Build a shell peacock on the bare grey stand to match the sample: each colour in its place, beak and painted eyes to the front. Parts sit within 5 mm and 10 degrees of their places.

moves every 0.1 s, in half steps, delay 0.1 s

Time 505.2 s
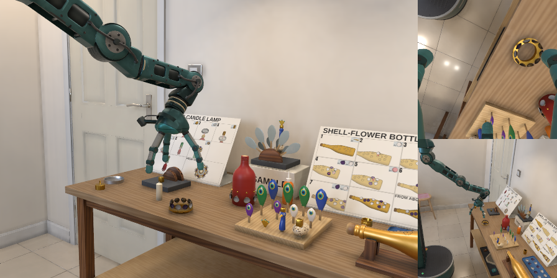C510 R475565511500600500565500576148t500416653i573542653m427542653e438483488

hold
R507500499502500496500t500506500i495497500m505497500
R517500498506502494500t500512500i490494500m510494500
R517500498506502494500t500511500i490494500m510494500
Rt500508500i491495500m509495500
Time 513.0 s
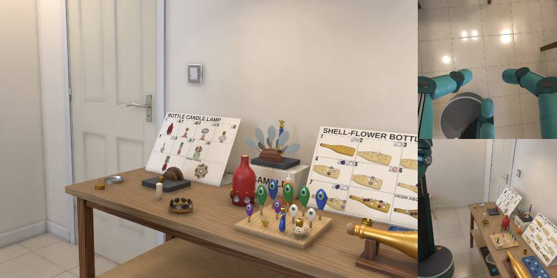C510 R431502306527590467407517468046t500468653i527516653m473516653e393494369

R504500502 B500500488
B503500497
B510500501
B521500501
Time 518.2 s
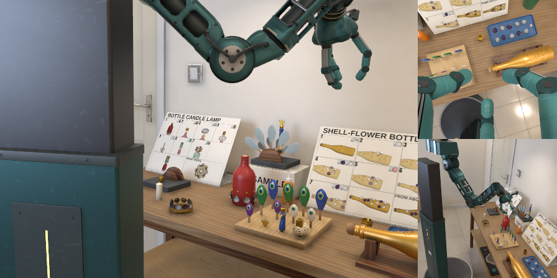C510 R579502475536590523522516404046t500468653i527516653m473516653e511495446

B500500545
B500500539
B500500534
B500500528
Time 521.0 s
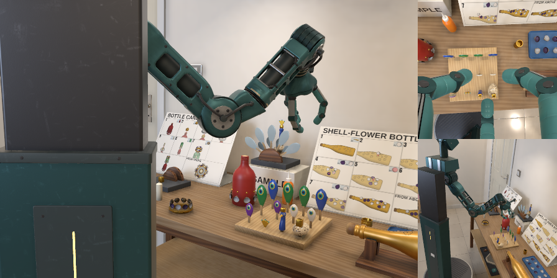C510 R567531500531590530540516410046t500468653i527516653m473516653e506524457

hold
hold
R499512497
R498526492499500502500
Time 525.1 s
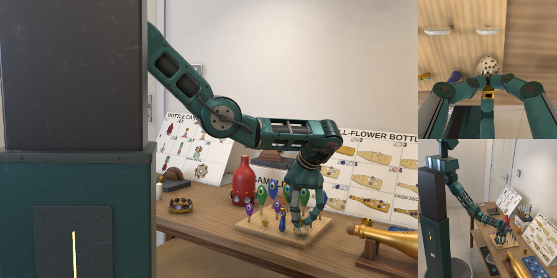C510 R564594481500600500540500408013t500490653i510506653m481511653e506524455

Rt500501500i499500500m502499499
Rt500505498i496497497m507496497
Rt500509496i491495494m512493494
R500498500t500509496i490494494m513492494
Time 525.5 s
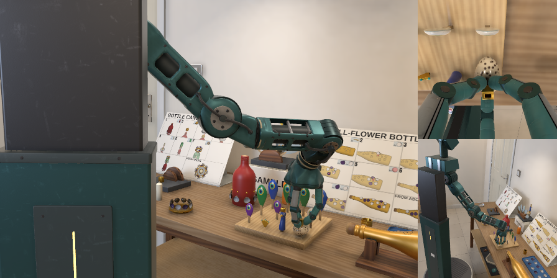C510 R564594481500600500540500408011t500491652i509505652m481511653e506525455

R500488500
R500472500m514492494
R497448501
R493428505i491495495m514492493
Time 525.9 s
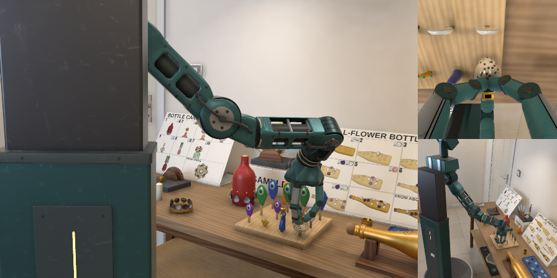C510 R564590481500600500540500408008t500493652i507504651m482511653e505526455

R482422517t500507496i490495494m515492493
R471428530501502498500i490495494
R460446545502504496500i490495494m515492493
R448466559504504497500i490495494m515492493
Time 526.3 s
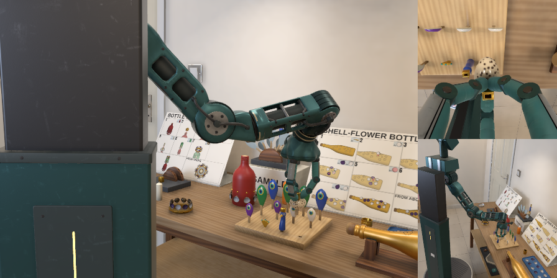C510 R559574486502600500539500408008t500493652i507504651m482511653e500530457

R431486565
R418498565501500503500i490496494m515492492
R412506564498498504500i490496494m515492492
R412510564498498504500i490496494m515492492
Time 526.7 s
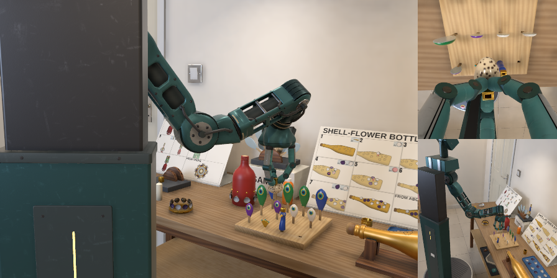C510 R544571500502600501538500407008t500493652i507504651m482511653e489536462

R412512567i490496495m515493493
R415510570501502503500i490496495m515493493
R415510570i490496495m515493493
R415510570i490497495m515493493
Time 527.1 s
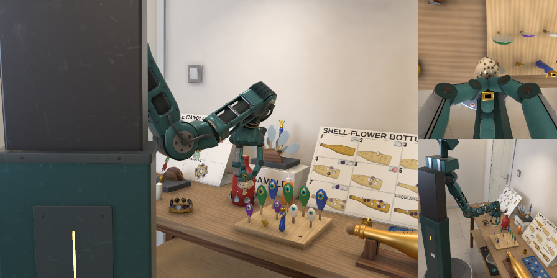C510 R525573515501600500537500407008t500493652i507504651m482511653e478541467

R417510571i490497495m515493493
R416510573500502500500i490497495m515493493
R417510571i490497495m515493493
R415512570i490497495m515493492
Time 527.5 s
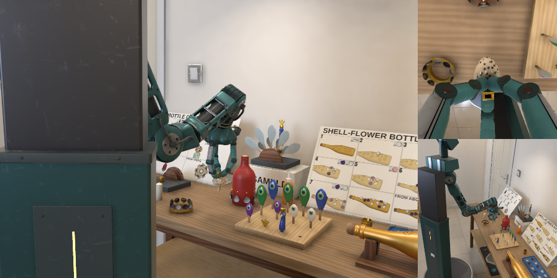C510 R506576531501600500537499407008t500493652i507504651m482511653e469542471

R417512571i490497495m516493492
R417510571502502501500i490497495m516493492
R417508571i490498495m516493493
R418506570i490498495m516493492
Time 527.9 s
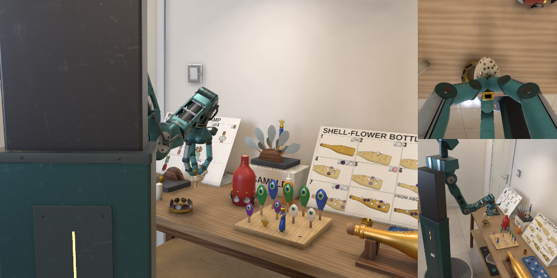C510 R488578547500600499536499407008t500493652i507504651m482511653e463542477

R425504564i490498495m516493492
R435502554i490498495m516493492
R455500537i490498495m516493492
R474498523i490498495m516493492
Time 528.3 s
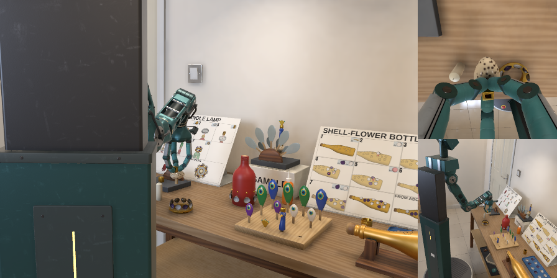C510 R473579560500600500536499407008t500493652i507504651m482511653e459539484

R488498510i490498495m516493492
Ri490498495m516493492
R500500500i490498495m516493492
Ri490498495m516493492
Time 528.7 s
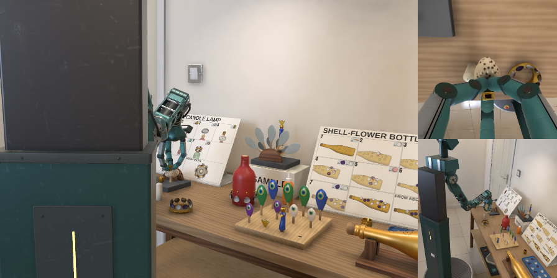C510 R470579562500600500536500407008t500493652i507504651m482511653e458539485

Ri490499495m516493492 B501500501
Ri490499495m516493492 B509500501
Ri490499495m516493492 B524500500
R500502504500502500500i490499495m516493492 B539500500
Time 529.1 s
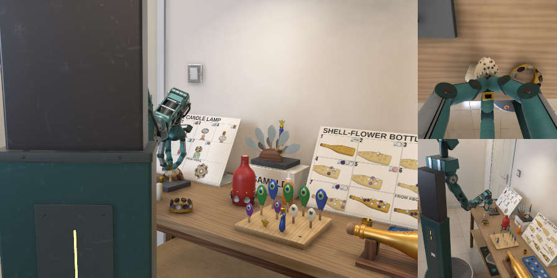C510 R470578566500600501536501407008t500493652i507504651m482511653e458539489

Ri490499495m516493492 B548500500
Ri490499495m516493492 B550500500
Ri490499495m516493492 B545500500
Ri490499495m517493492 B534500500
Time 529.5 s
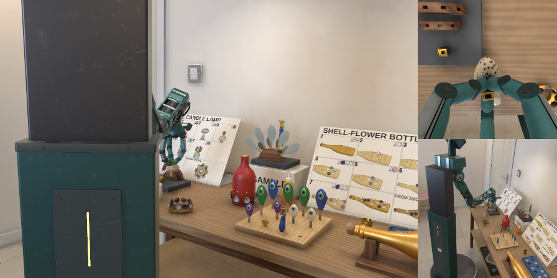C510 R469580589500600500535500406008t500493652i507504651m482511653e457539510

Ri490499496m517493492 B518500500
Ri490499496m517493492
Ri490499496m517493492
Ri490499495m517493491
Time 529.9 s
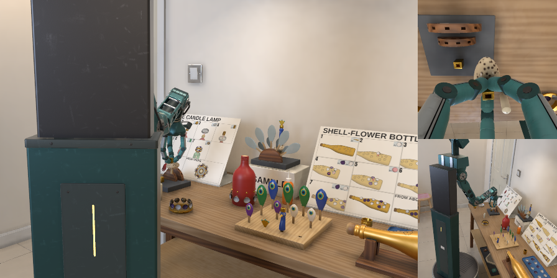C510 R469579592500600500535500406008t500493652i507504652m482511653e456539515

Ri490499495m517493491
Ri490499496m517493492
R501502503i490500496m517493492
Ri490500496m517493492
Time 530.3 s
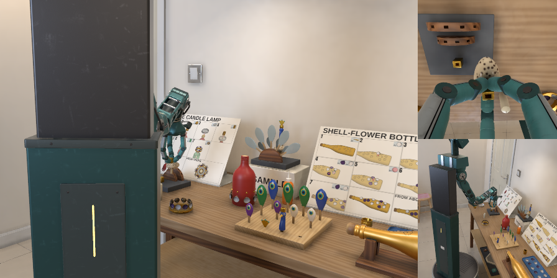C510 R469579592500600500535500406008t500493652i507504652m482511653e456539514

Ri490500495m517494492
Ri490500495m517494492
Ri490500495m517494492
R494502506i490500496m517494492
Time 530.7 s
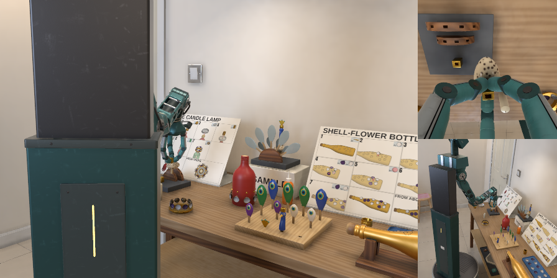C510 R469579592500600500535500406008t500493651i507504651m482511653e457539514

R487502511i490500496m517494492
R473502522i490499496m517494492
R459502535i490499496m517494492
R454504539i490499496m517494492
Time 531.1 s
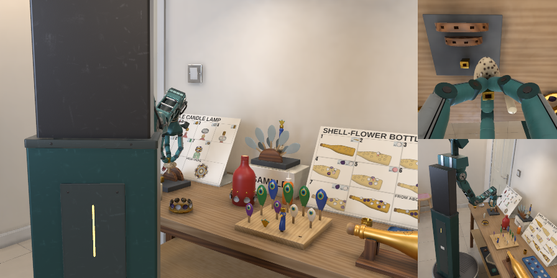C510 R463580597500600500535500406008t500493651i507504652m482511653e455538518

R458506537i490499495m517494492
R472512523500502500500i490499495m517494492
R487516511t499506497i490499495m517494492
R496514503i490500495m517494492
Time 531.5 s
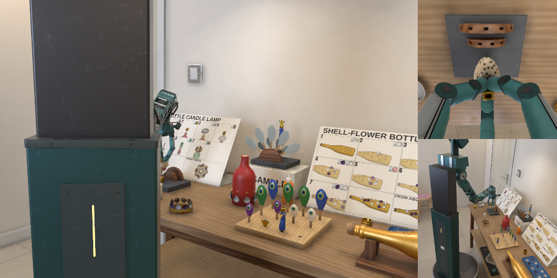C510 R457582603500600500534500406008t500493652i507504651m482511653e452535522

Rt499506497i490499496m517494492
Rt499506497i490499496m517494492
Rt499506497i490499496m517494492
Rt499506497i490499495m517494492
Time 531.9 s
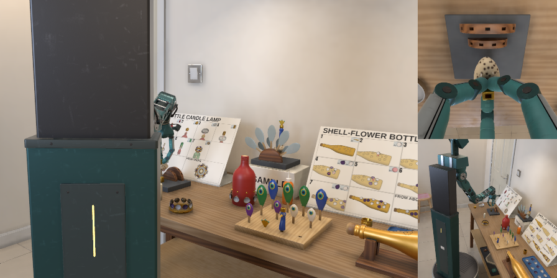C510 R457583603500600500534500406008t500493652i507504652m482511653e452536522

R498502499500502496500t499506497i490499495m517494492
R496504498499504488500t499506497i490499495m517494492
R496506498499504488500i490499495m517494491
R497508501i490499495m518494491
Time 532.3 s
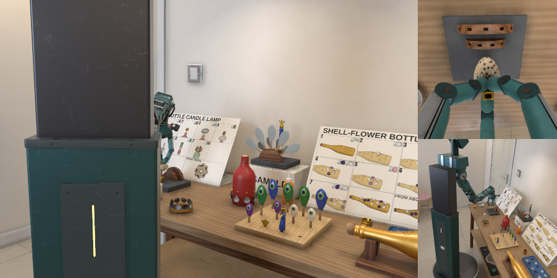C510 R457584602506600500532498405008t500493652i507504651m482511653e451536521

R500512500t499506497i490499496m518494492
R502512501t499506497i490499495m517494492
R500512500t499506497i490499495m518494492
R500510500t499506497i490500496m518494492
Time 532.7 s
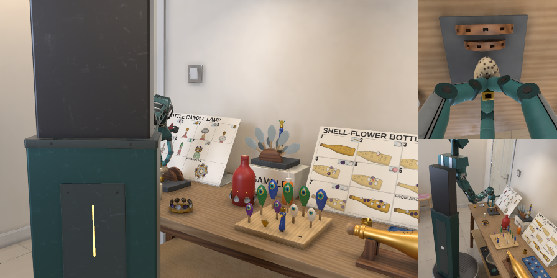C510 R457586603507600500532498405008t500493652i507504651m482511652e450536521

R500510500t499506497i490499496m518494492
R500510500t499506497i490499496m518494492
R500512500t499506497i490499495m518494492
R500510500t499506497i490500496m518495492
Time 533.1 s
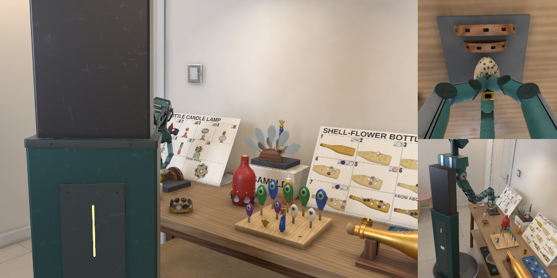C510 R457589603507600500532498405008t500493652i507504652m482511653e450536521

Rt499506497i490500496m518495492
Rt499506497i490500496m518495492
Rt499506497i490500496m518495492
Rt499506497i490500496m518495492
Rt500503499i495500498m509497497
Rt500501500i499500500m501500500
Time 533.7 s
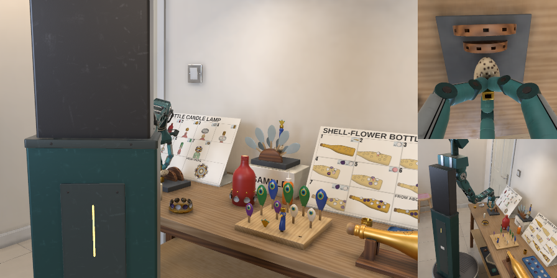C510 R457589603507600500532498405008t500493652i507504652m482511653e450536521

Rt500499500i501500500m499500500
Rt500498500i502501500m499501500
Rt500497499m499501499
Rt500497500i503502500m498501500
